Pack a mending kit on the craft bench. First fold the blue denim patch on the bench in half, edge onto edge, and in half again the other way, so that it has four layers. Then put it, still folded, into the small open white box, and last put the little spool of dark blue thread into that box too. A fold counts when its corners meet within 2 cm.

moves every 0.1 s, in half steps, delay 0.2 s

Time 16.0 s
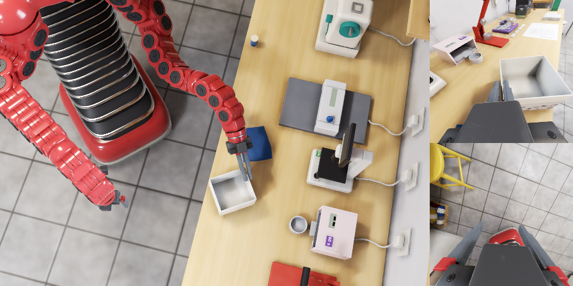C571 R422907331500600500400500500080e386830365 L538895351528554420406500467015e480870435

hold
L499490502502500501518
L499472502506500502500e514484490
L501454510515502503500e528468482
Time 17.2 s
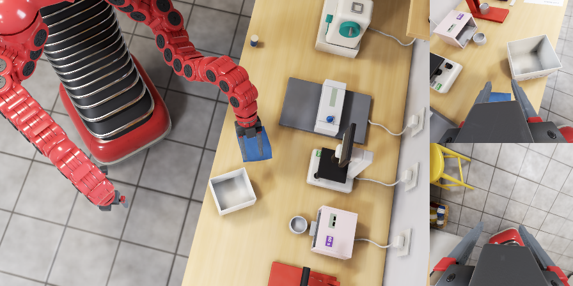C571 R421907330500600500400500501080e386830365 L541886369520581445403506475044e494853435

L515498586541508507500e564416534
R497498501 L510496559527506506500e541436522
L502496530e523464508
hold
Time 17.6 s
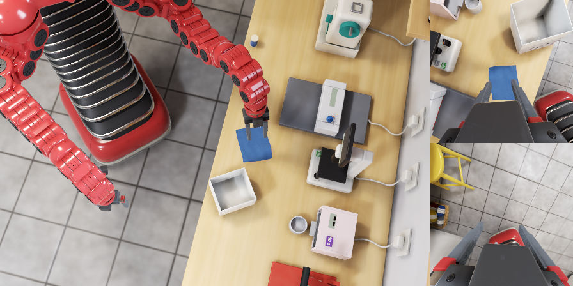C571 R421907331500600500400500501080e386830365 L545886386513595472402508483044e507836443

hold
R499498502 L499498502
hold
L499508502502500501500
L497526501505500503500e510492495
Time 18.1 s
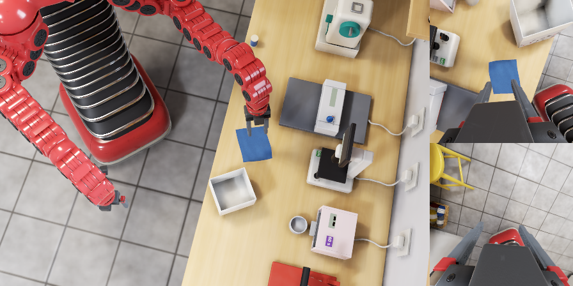C571 R421907330500600500400500500080e386830365 L545886390511597477401507485044e509832444

L496556499510500507500e518490488
L492586502515498510500
L490598501516498513500
L490592501514500511500
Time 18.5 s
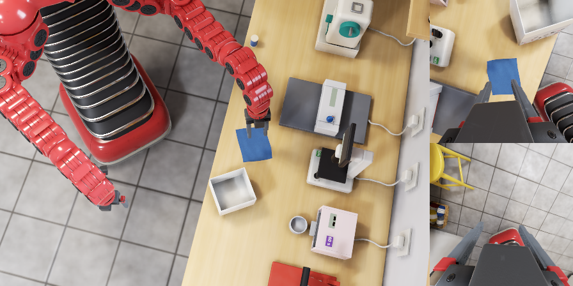C571 R421907330500600500400500501080e386830365 L545893390508598481401505485044e511831444

L494576498512500508500
L494562501
L494544501
hold
